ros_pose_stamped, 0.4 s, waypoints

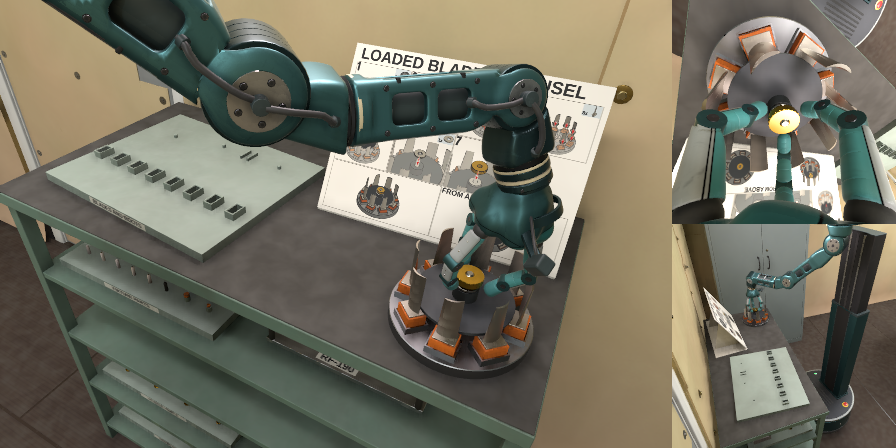R 357 -437 89, 4 24 -97, 18 95 24, 46, tips 0 -32 153, 27 16 153, -27 15 153. Base. Camera -165 -396 523, 77 22 -59, 30 -95 4
pose: {position: {x: 0.3566, y: -0.4370, z: 0.0891}, orientation: {x: 0.093, y: 0.988, z: 0.121, w: 0.009}}
gripper: {position: 0.0457}
thumb: {thumb_x: 0.0000, thumb_y: -0.0315, thumb_z: 0.1525}
index: {index_x: 0.0269, index_y: 0.0155, index_z: 0.1528}
middle: {middle_x: -0.0267, middle_y: 0.0154, middle_z: 0.1528}
base: {forward: 0.0000, left: 0.0000, turn_left: 0.000}

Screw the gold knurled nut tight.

pose: {position: {x: 0.3554, y: -0.4369, z: 0.0894}, orientation: {x: -0.155, y: 0.981, z: 0.118, w: -0.019}}
gripper: {position: 0.0458}
thumb: {thumb_x: 0.0000, thumb_y: -0.0315, thumb_z: 0.1524}
index: {index_x: 0.0271, index_y: 0.0154, index_z: 0.1528}
middle: {middle_x: -0.0267, middle_y: 0.0155, middle_z: 0.1527}
